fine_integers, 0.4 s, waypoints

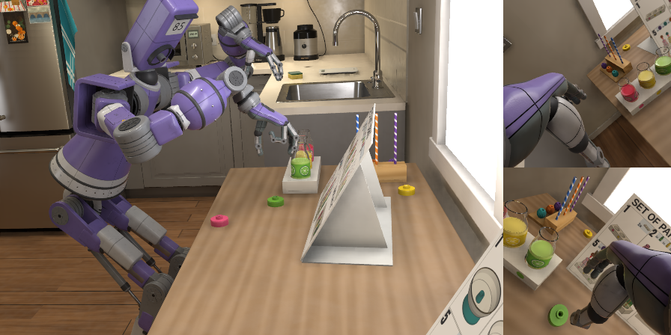R 572 -185 152, 1 0 -100, 96 26 1, 66, tips 15 6 125, 24 88 126, 7 87 126, -10 40 66. L 434 210 296, 0 0 -100, -100 0 0, 96, tips 15 12 123, 21 -106 124, 4 -106 125, -13 -107 122. Base. Camera 953 -1632 548, -29 92 -28, 96 28 -6
57195,-18461,15211,19034,24895,57,6599,1455,637,12452,2422,8756,12560,658,8717,12553,-995,4013,6583,43369,20965,29582,-22208,22213,-2,9600,1503,1202,12308,2111,-10568,12423,397,-10622,12529,-1255,-10690,12154,0,0,0

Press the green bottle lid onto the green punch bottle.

56942,-19999,5142,19021,24923,52,6597,1458,667,12452,2418,8721,12555,654,8692,12552,-993,4013,6593,43370,20974,29577,-22205,22207,13,9600,1503,1202,12308,2111,-10568,12423,397,-10622,12529,-1255,-10690,12154,1,0,0
